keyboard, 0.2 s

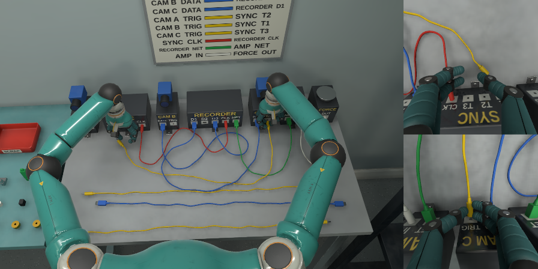R 217 1084 820, -1 100 8, -100 0 -3, 6, tips 0 -13 145, 12 10 146, -12 10 146. L -313 1070 757, 0 100 0, -99 0 12, 23, tips 0 21 146, 12 -20 146, -12 -19 147. Base. Camera 1913, -2 81 58, 100 3 0

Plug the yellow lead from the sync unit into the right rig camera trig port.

R> x6 L> a3 f2 w2 q3 x5 thumb 0 -4 -2 index 0 3 -1 middle 0 4 -1
